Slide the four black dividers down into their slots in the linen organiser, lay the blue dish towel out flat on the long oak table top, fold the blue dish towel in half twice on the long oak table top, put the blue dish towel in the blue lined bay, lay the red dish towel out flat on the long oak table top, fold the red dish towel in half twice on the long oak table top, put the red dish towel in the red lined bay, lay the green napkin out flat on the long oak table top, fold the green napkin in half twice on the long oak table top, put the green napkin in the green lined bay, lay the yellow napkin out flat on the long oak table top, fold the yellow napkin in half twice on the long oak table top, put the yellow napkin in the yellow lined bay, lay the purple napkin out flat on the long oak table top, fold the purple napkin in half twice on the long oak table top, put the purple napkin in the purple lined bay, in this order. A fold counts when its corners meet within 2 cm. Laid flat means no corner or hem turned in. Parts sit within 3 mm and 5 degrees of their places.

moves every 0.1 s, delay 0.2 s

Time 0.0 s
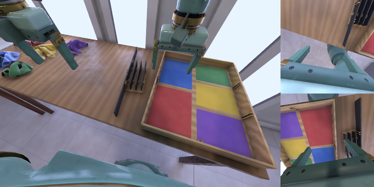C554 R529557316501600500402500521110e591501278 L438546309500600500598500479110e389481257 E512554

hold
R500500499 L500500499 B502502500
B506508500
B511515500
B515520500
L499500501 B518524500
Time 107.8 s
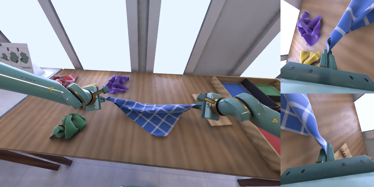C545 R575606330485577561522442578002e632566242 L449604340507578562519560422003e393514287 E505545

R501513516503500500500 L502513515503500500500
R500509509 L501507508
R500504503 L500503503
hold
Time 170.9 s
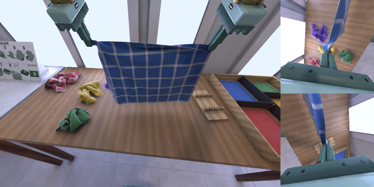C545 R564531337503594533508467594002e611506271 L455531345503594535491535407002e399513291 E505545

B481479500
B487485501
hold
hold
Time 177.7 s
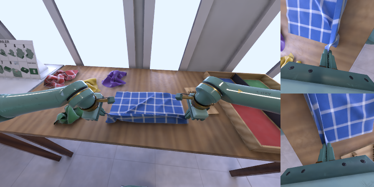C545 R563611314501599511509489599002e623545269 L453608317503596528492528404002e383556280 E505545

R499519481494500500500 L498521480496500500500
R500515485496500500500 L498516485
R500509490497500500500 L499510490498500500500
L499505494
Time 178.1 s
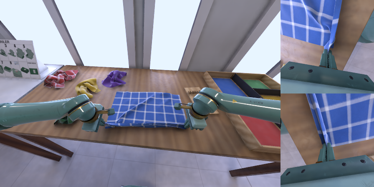C545 R563620306500600502508498600002e623549268 L452618309502597522492523403002e381559277 E505545

R501501498
hold
hold
hold
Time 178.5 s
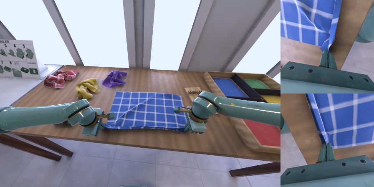C545 R562622303500600500508500600002e623551267 L452621306502598521492521403002e381560276 E505545

R501501500
hold
R501501499
R501502499
R501502498
R501503498
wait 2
R500503495499500500532
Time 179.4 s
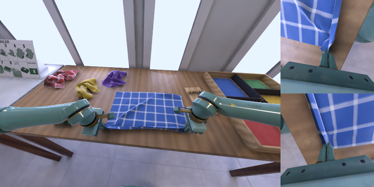C545 R562623303500600500508500600002e623551267 L452621306502598521492521403002e381560276 E505545

R500503491
R500503489
R501502491
R501502493499501500497
hold
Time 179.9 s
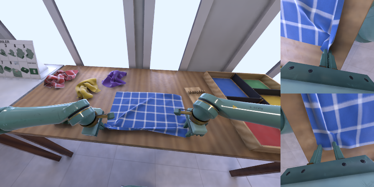C545 R562623301500600500508500600035e624551266 L452621306502598521492521403002e381560276 E505545

hold
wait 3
R500501498499500499505 L500499499501500499500
R500500498 L500499498502500496500
R500497498 L500500497503499492500
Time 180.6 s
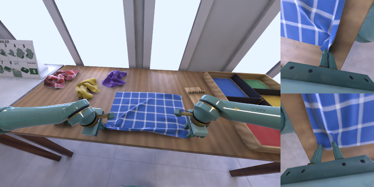C545 R562623299500600500509500600032e625551266 L452621306502598521492521403002e381560276 E505545

R501495499500500500497 L500500496504499489500
R501493500 L500500496505499487500
R500491500 L500500496506499486500
R500491500 L500499496505499487500
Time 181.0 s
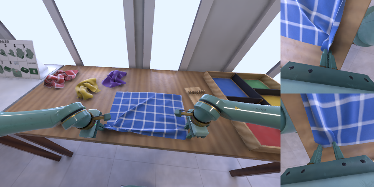C545 R562622299500600500509500600034e625550266 L452621305512596525495526403002e377560269 E505545

R500492500 L499498496505499488500
R500495500 L500498497504499490500
R500496500 L500499497502499493500
L500499498501500497500
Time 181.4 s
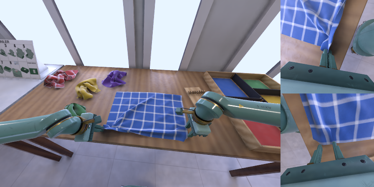C545 R563618299500600500509500600034e625549265 L452621304529590533502534406002e370556258 E505545

hold
R500500499
hold
L500500500500500500532
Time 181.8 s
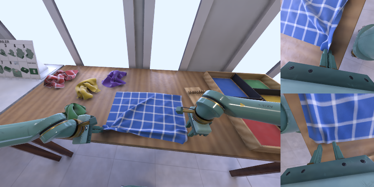C545 R562617299500600500509500600034e625548265 L452620303535587535505535407002e369555255 E505545

hold
hold
hold
hold
hold
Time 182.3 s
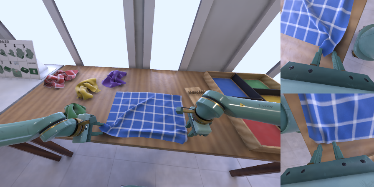C545 R562617299500600500509500600034e625548265 L452620304535587536505536407033e369555255 E505545

R500497500 L498502496
R501493500 L494501496
R503489501 L488500497
R504485501 L484499499
R505483502 L483496500
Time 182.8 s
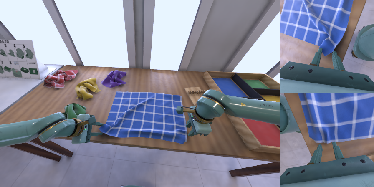C545 R563616299500600500509500600034e625548265 L451620303535587535505536407034e368554254 E505545

R506483502 L483493501499500501500
R509483504 L485487505495501505500
R511484506 L487481509491502510500
R513484507 L489477511490502512500
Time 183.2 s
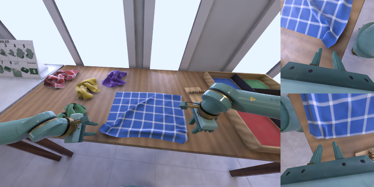C545 R565609300500600500509500600034e627544264 L444618303534587534505535406034e366548249 E505545

R513484507 L489475511489502512500
R513484506 L488474511489502512500
R513485505 L488475511489502512500
R513484506 L489476510489502512500
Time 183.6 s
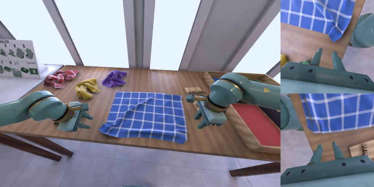C545 R570602303500600500509500600034e629540261 L438609308521596520498521402034e368548255 E505545

R512485505 L491477509490502511500
R508489504 L493482507493501508500
R505493503 L495488504495501505500
R502496501
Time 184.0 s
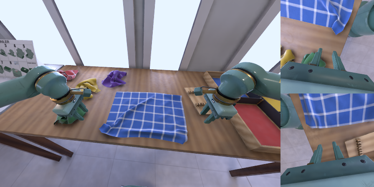C545 R576595305500600500509500600034e630537258 L434598312505600505492505400034e372548266 E505545

L499498500499500502500
hold
hold
hold
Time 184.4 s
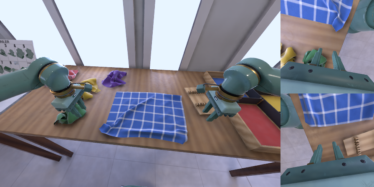C545 R577594306500600500509500600034e631536258 L432595313500600500491500400034e374547270 E505545

B503500500
B508499500
B513499500
B517499500
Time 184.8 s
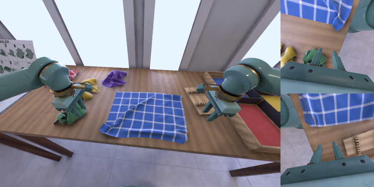C545 R577593306500600500509500600034e631536258 L432595313500600500491500400034e374547271 E505545

B520498499
B521498499
B521498500
B520499500
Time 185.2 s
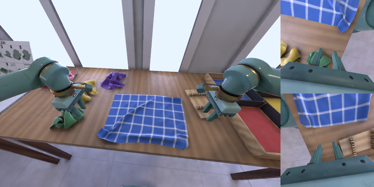C545 R577594306501600500509500600034e631536258 L432595313500600500491500400034e375547270 E505545

B517499500
B513499500
B507499500
hold
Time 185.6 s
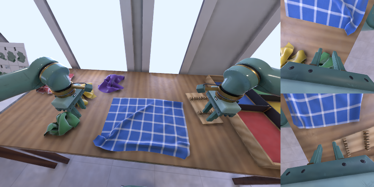C545 R577594306500600500509500600034e631536257 L432595313500600500491500400034e374547270 E505545

hold
hold
hold
hold
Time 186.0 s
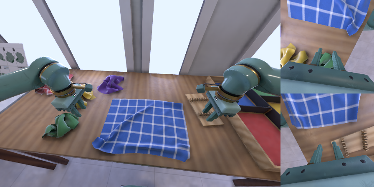C545 R577594306500600500509500600034e631536258 L432595313500600500491500400034e374547270 E505545

hold
R499500500 L501500501500503500500
R499500502 L502500503500506500500
R498500504 L503499504500510500500
